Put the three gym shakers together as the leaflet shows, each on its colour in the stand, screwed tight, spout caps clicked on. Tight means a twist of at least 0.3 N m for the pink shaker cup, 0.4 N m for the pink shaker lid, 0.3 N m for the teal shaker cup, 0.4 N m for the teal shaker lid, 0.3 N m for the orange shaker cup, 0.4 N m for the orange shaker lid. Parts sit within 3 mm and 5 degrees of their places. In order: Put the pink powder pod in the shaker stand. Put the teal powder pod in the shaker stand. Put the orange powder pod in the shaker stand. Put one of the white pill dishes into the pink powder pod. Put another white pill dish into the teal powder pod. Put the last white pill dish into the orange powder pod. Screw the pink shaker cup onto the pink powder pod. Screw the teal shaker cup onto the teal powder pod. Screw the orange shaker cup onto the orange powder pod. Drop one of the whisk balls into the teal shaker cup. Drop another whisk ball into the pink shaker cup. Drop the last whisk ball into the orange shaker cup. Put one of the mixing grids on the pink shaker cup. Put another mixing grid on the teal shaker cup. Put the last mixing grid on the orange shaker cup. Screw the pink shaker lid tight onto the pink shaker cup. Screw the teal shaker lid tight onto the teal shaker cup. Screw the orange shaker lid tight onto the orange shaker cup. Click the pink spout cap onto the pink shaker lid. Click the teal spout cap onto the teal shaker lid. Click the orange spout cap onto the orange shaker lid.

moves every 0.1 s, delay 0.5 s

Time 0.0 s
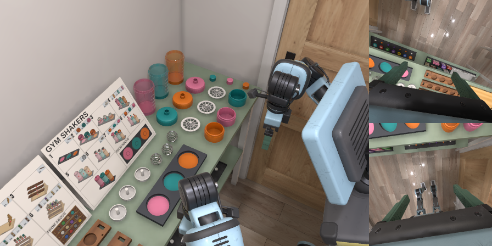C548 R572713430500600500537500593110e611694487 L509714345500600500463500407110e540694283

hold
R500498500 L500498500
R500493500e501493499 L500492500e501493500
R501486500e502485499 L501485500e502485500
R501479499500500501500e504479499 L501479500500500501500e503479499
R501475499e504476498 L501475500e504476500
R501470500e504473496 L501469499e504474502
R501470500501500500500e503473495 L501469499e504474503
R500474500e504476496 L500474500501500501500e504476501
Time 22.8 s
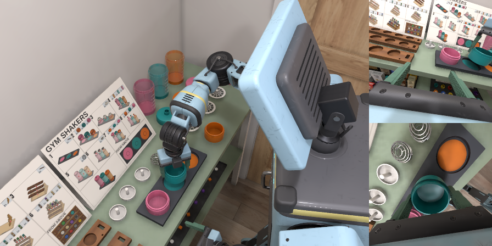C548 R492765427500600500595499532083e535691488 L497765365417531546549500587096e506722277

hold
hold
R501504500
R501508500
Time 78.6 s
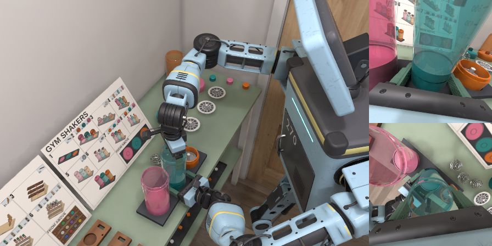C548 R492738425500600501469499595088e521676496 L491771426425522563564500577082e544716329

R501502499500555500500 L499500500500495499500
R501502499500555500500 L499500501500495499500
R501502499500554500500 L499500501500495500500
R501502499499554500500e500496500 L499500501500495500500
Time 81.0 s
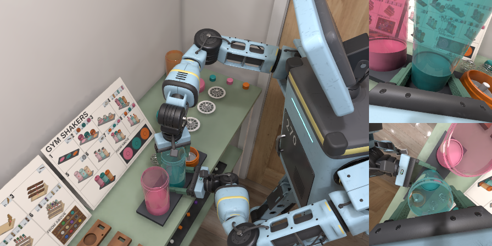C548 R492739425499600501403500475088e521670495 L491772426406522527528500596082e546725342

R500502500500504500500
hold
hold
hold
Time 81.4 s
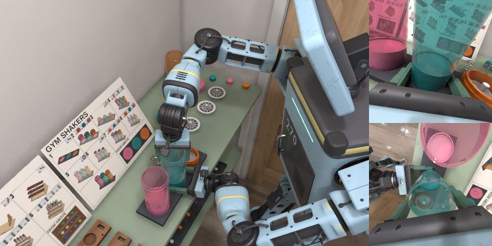C548 R492739425500600500400500501088e522670495 L491772426406522527527500596082e546725342

hold
hold
hold
L499499500
hold
L499498499500496500500
hold
R500500500500500500500 L499499499
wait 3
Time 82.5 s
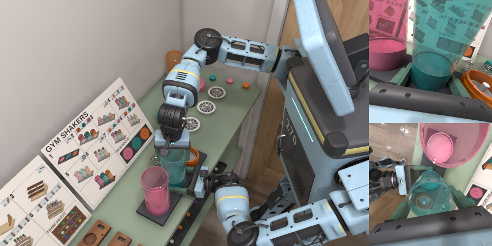C548 R492739425500600501400500501088e522670495 L491771426406522527527500596082e546725342

R500500500500500500500
hold
hold
hold
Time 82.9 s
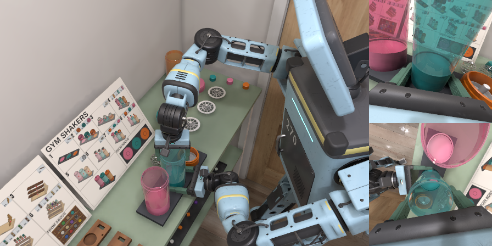C548 R492739425499600501400499499088e522670495 L491771426406522525526500597082e546725343

hold
R500500500500501500518 L500500500500499500514
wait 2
L501501500
hold
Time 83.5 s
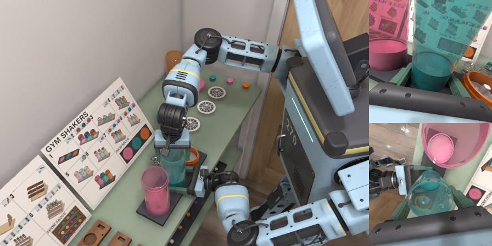C548 R492739425499600501400499499088e522670495 L491771426406522524525500597082e546725343

hold
hold
hold
hold
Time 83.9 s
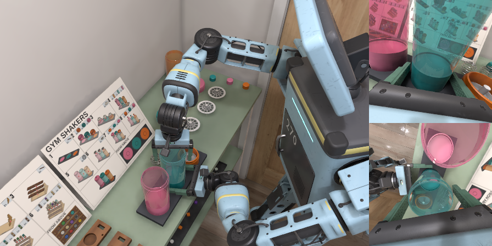C548 R492739425499600501400499499106e522670495 L490771426405522524524500597096e546725343

L500501500
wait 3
R500492501500502500500 L507498498
R501481504500504499500 L515496496
R503465512499499499500 L520496494
R505455522499492500500 L523495494
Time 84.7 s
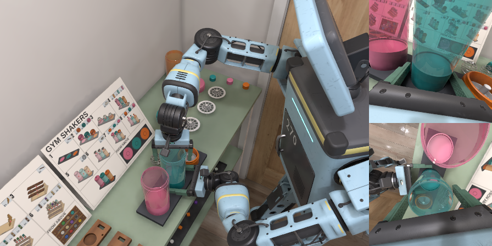C548 R492739425499600501400499499106e522670495 L491771426405522523524500597096e547725344

R507456536500485500500 L526494494
R509465547501480500500 L528493495500501500500
R509478556500476500500 L526495500500505500500
R509487561500473500500 L524496506500510500500e498495492
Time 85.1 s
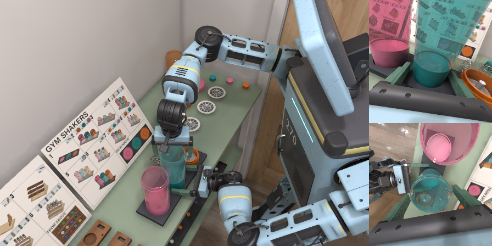C548 R492734426500600500400500502106e522668496 L495770424405522524524500597096e547726342

R508496563501473499500 L521497511500513500500e496492494
R507500564501472499500 L518497515500515500500e495491494
R506505564500472500500 L514500519500517500500e494490496
R505508564500472500500 L511500521500518500500e493488498
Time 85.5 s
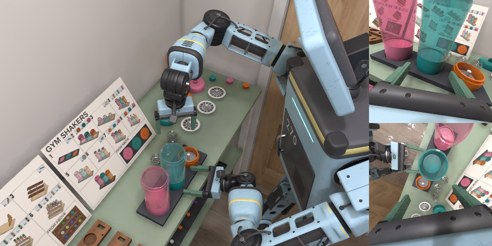C548 R495716443499600500402499478106e528661510 L506768422406523525526500597096e549727338

R504510564500473500500 L509501520500517500500e493488499
R502512563501473500500 L507501517500515500500
R500514563501472500500 L506501514500513500500
R499513562501472500500 L505499511500510500500
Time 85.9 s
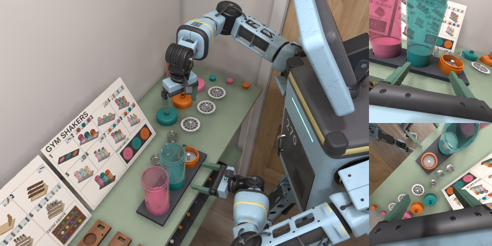C548 R499715470500600500420500441106e541664531 L515767427413523543544500590096e547724335

R498514562500473500500 L503500506500505500500
R497514561500473500500 L501500502500502500500
R497515561501472500500e520504509
R496514562501472500500
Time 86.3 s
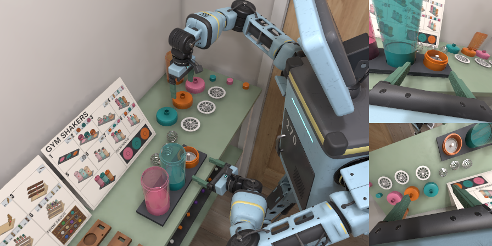C548 R500719498500600500450500414106e557670546 L518767435425523563564500577096e545720334

R494513561500473501500
R493514562500473500500
R491514562501473500500
R488514561501472501500
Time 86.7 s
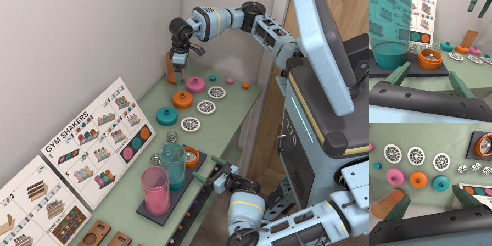C548 R499726524500600499488499401106e569675553 L520767438430523568570500572096e544718334

R488512557501474501500
R489511552501477501500
R491509541501481500500
R493507529501486500500
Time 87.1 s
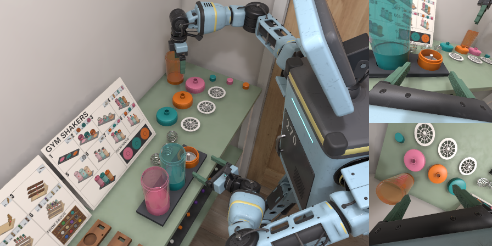C548 R496732551501600499528499404106e573677555 L520767438430523568570500572096e544718334

R495504515
R497501504500498501500
R498500499500499500500
hold
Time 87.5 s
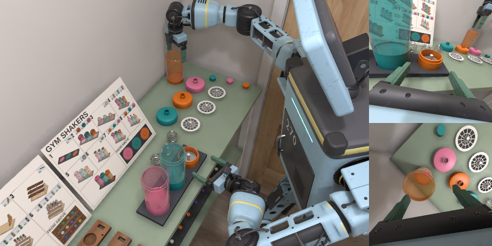C548 R491737577500600499562499422106e564678551 L519767438430523568570500572096e544718334

hold
R500500500
hold
hold
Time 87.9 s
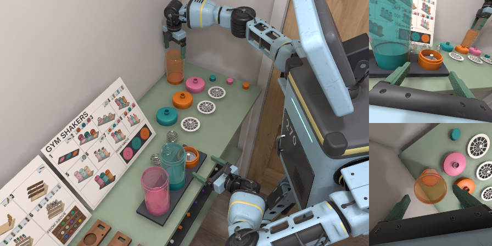C548 R490738580500600499567500426106e561679549 L519767438430523568570500572096e544718334

R499503500 L494502506
R499507500 L488504512
R499515500 L484505517
R499521500 L482505519
R500525500 L480506519
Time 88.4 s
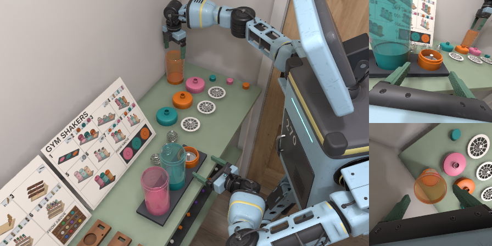C548 R490738580500600500567500426106e560679549 L519767438430523568570500572096e544718334

R500523500e498505498 L480506518e499500520
R500515500 L483505516e499499518
L487504512e500500514
L494503506e500501507
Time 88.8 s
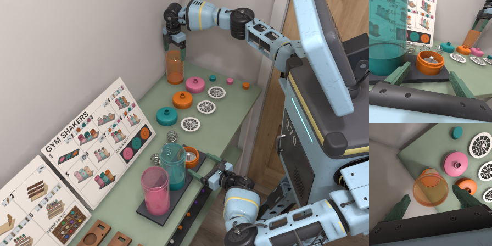C548 R490743580500600500567500426106e560680548 L514769443430522568570500572096e543719338

hold
L500500499
hold
hold
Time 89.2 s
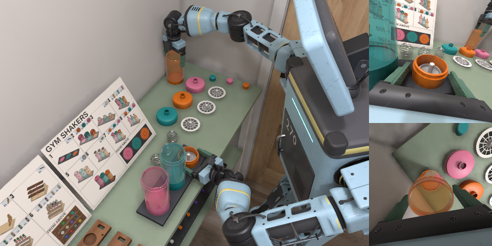C548 R490751580500600500567500426106e558682547 L506771451430522568570500572096e542719346

hold
R501500500500500500474 L500500500500500500476
hold
hold
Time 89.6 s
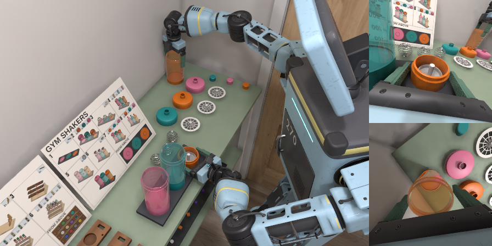C548 R490751580500600500567500426106e558682547 L505771451430523568570500572096e542719348

hold
R500494499500499500500
R500483497500497500500
R501472489500491501500
R503464475500482500500
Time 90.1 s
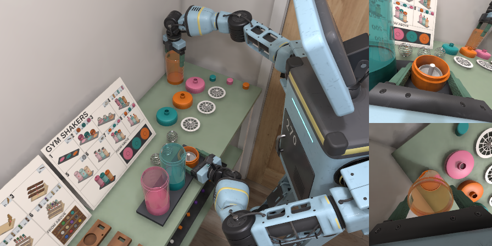C548 R490751580500600500567500426091e558682547 L505771451430523568570500572083e542719348

R505464462500472500500
R506469450500464500500
R507476443500458499500
R507482440500455499500
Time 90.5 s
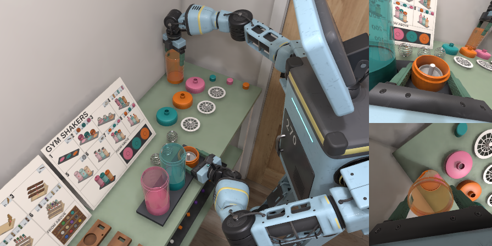C548 R490748580500600500569500427091e559681548 L505771451430523568570500572082e542719348

R507487439499454499500
R507491437499453499500e499495499
R507493437499454499500
R507494436499454500500
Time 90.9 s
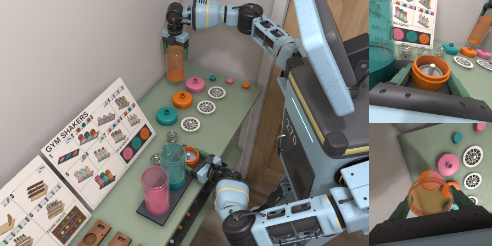C548 R492733565499600500591501459091e569677553 L505771451430523568570500572082e542719348

R508497436500453499500
R508499437500453499500
R507500436499452499500e477493488
R507500437499453500500e474492485
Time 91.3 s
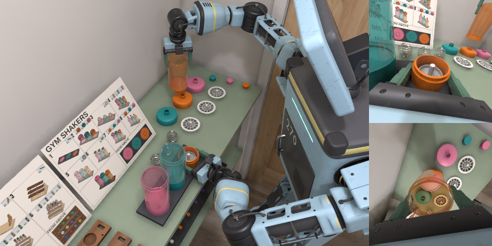C548 R495727539500600501597500525091e571676554 L505771451430523568570500572082e543719348

R507500437500454500500e471493482
R508502437500453500500e468494478
R508503439500454499500e467495475
R507505439500454499500e465496470
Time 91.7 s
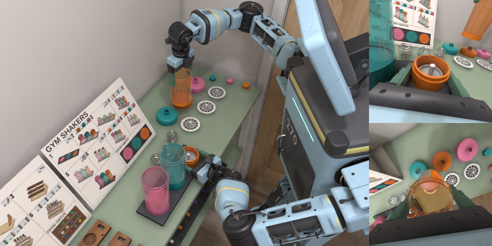C548 R499725512500600501558499581091e565674551 L505771451430523568570500572082e543719348

R506508440499456500500e466498467
R506512441499457500500e467501464
R506514453500466500500
R504516469500478500500
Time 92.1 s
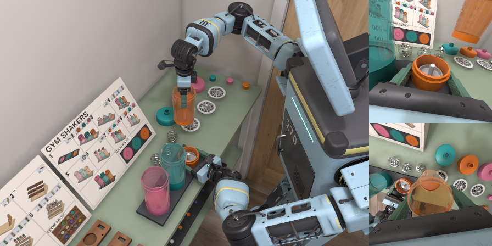C548 R502726485499600501492499600091e553671543 L505771451430523568570500572082e543719348

R502513486499489500500
R501507496
hold
hold
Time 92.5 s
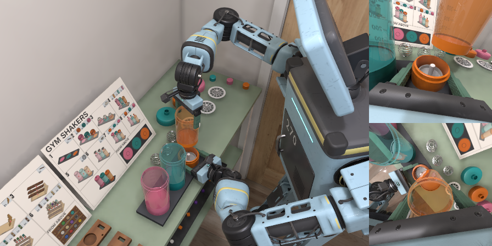C548 R505729459500600501432500573091e538670529 L505771451430523568570500572082e542719348

hold
hold
R499501501500491500500
R498503501500483500500
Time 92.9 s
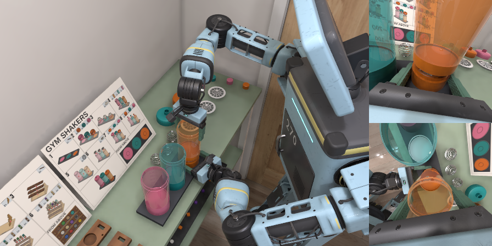C548 R507734450500600500417500556091e533673523 L505771451430523568570500572082e542719348

R498506501500488500500
R499509500500496500500
R500510500
R500508500
R500504500
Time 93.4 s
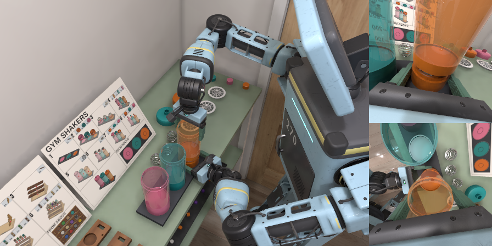C548 R506734451500600500415500552091e533673523 L505771451430523568570500572082e542719348

R500502500
hold
hold
R500502501500515500500 L500500500500498500500
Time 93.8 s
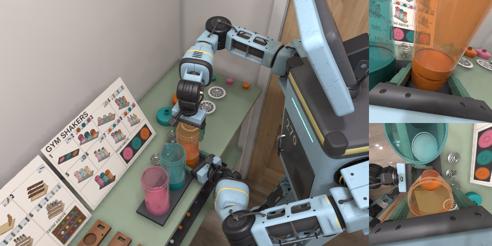C548 R506738451500600500409500542091e533675523 L505771451430523568570500572082e542719348

R500502501500530500500e500498500 L500501500500497500500
R500502500500542500500 L500501500500496500500
R500503500500550500500 L500501500500495500500
R500503500500555500500 L500500500500495500500
R500503501500555500500e500499500 L500500500500495500500
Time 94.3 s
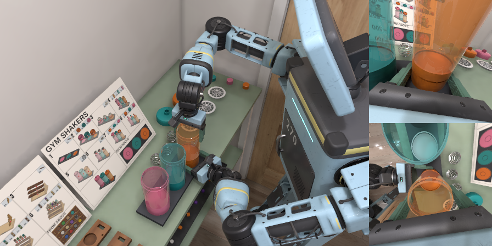C548 R506739451500600500410500545091e533675523 L505771451430522568569500572082e543720348

R500503501500555500500 L500500500500495500500
R500503500500555500500 L500500500500495500500
R500503500500554500500 L500500500500495500500
R500503500500555500500e500499499 L499500500500495500500
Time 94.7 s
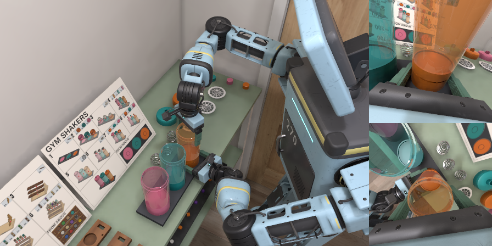C548 R506739451500600500447500585091e533675522 L505771451426522564566500575082e543721349

R499503500500555501500 L500500500500495500500
R499503500500555500500 L500500500500495500500
R499503501500555500500 L500500500500495499500
R500503501500555501500e500499500 L500500500500495500500
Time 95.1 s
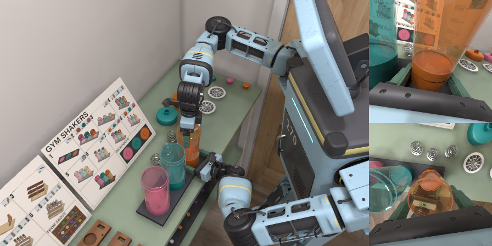C548 R506739451500600500524500597091e533675522 L505771451422522559560500580082e544722351

R500503500500555501500 L500501500500495500500
R499503500500555500500 L500500500500495500500
R499503500500554500500 L500500500500495499500
R499503501500555500500e500499500 L500500500500495500500
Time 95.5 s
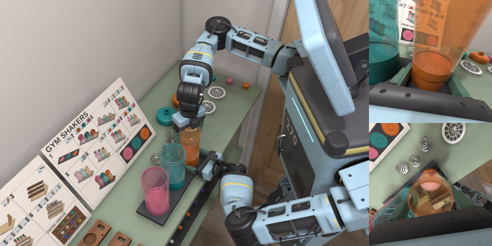C548 R506739450500600500587500550091e533674522 L505771451418522553554500584082e545724354

R500503500500555501500 L500500500500495500500
R500503500500555501500 L501500499500495500500
R499503500500554500500 L501500500500495500500
R499503501500555500500e500499500 L500500500500495500500
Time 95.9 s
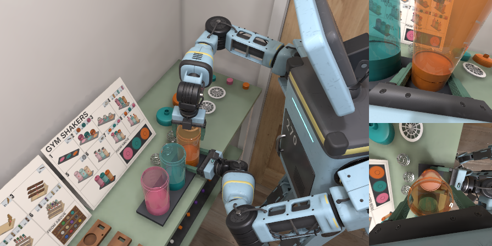C548 R506739451500600500596500472091e533674522 L505771451415522547548500588082e547726356

R499503501500556501500 L500500500500495500500
R500503501500555501500 L501500500500495500500
R500503501500555500500 L501500500500495500500
R499503501500555500500e501499500 L501500500500495500500
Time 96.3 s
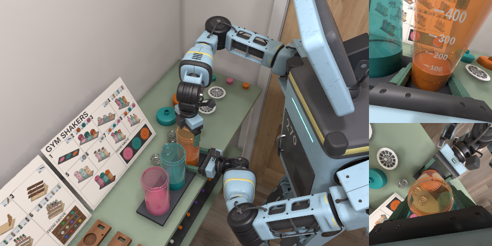C548 R506739451500600500547500412091e533674522 L505771451411522541542500591082e548728358

R499503501500555500500 L500500500500495500500
R500503501500553500500 L500500499500495500500
R500503500500547501500 L500500499500495500500
R500503500500540500500 L500500499500496500500
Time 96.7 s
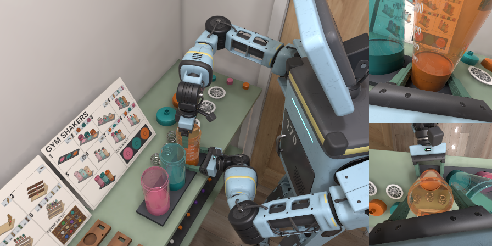C548 R506739451500600500469500405091e533674522 L505771451409522534535500594082e549729361

R499503501500529500500e499498500 L500500500500496500500
R499503501500519500500
R500503500500511500500
hold
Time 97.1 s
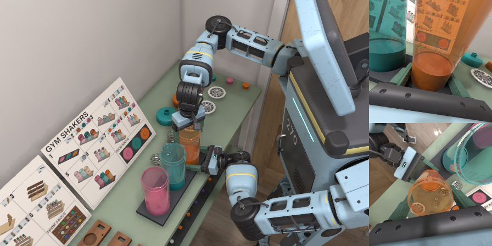C548 R506739451500600500411500455091e533674522 L505771451407522528529500596082e551730364

hold
R499503501 L500500500500500500500
hold
hold
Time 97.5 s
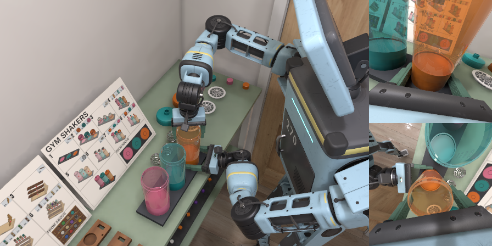C548 R506740451500600500400500494091e533673522 L505771451406522526527500596082e551731365

hold
L500500500500500500500
hold
hold
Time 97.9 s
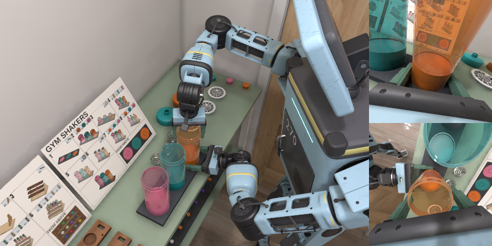C548 R506740451500600500400500496091e533673522 L505771451407522528529500596082e551731364

hold
R500503501500502500514 L500500500500499500514
R500503501500502500509
hold
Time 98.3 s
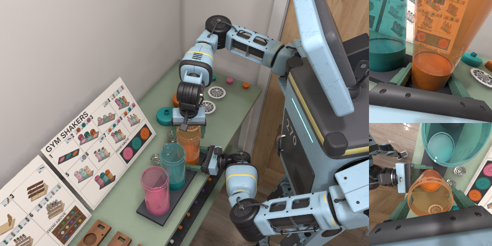C548 R506740451500600500400500498091e533673522 L505771451407522530531500595082e551730363

hold
hold
hold
R500498500 L501500500500499500500
R500489500 L510499498500496500500
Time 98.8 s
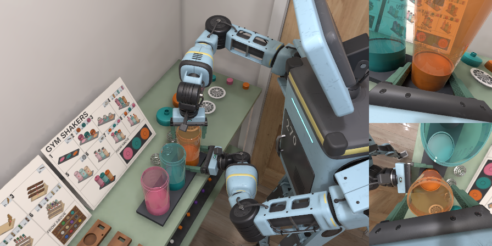C548 R506740451500600500400500499100e533674522 L505772451407522530531500595096e550731363

R500477501 L521496496500494499500
R501463504 L532493494
R502456508500499500500 L538491490
R503464515500496500500 L538492481499501500500
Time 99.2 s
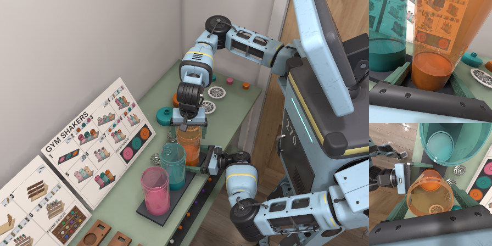C548 R506740451500600500400500500100e533674522 L505771451407522529530500595096e551731364

R504480524500494500500 L532493474499502499500
R502500534501491500500 L523495466500504499500e494497467
R497516539501489500500 L516497461500506499500e491491460
R487532538500488499500 L511498457499507498500
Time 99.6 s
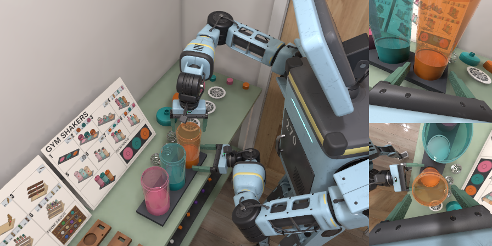C548 R506728452500600500400500500100e534670523 L515769449406523524525500597096e553733364

R478542534500488499500 L507498455499507498500
R472548527500489500500e502517503 L506499455499507498500
R470551520500491501500e495516496 L506499455499507498500
R473552513501493501500 L507499456499507498500e507482447
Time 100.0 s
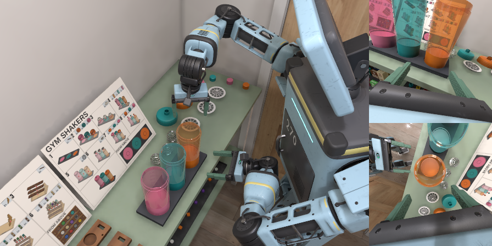C548 R507722464499600500401499489100e541667531 L528766437407525528529500596096e552734354

R480553508501495500500 L507499459499506498500e520491442
R488542503500497501500 L505498466499505498500e526495448
R495530501 L504499475500504499500e524495460
R498515500 L502499487e513497480
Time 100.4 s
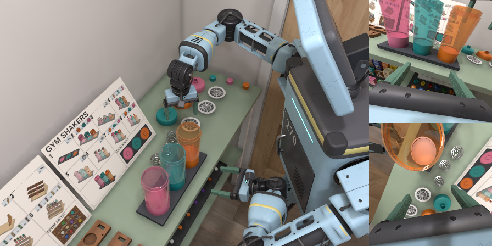C548 R497741477500600500404500472100e545675537 L532765418412528538539500592096e550728333

Le505499493
hold
R500500499
hold
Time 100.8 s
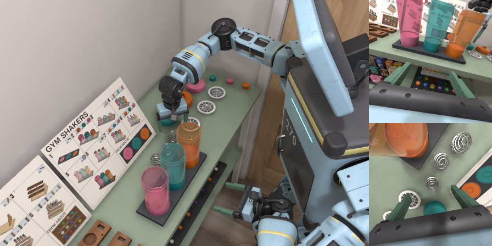C548 R490760480500600500406500466100e541683534 L534765402416531545547500588096e557722310

hold
hold
R498502499500500500460
R497504498500500500460
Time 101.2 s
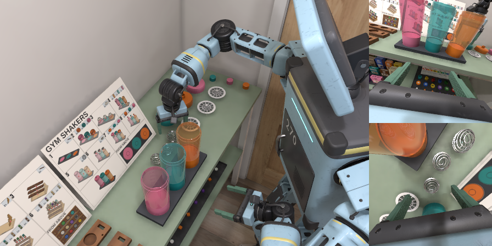C548 R490763480500600500406500466100e541684533 L535764400417531546548500588096e561722305

R498508498500500500463
R499512499
R500516500
R500516500
R500511500
